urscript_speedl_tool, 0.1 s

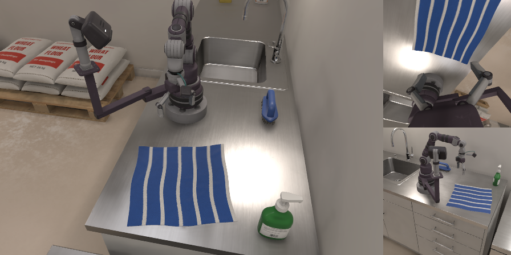R -37 494 631, 0 100 0, -82 0 -57, 92. Camera 705, 1 66 75, 100 -1 0

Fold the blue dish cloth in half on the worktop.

speedl(in_tool([-0.001, 0.000, 0.000, 0.00, 0.00, 0.00]), a=5)
rq_move(0)
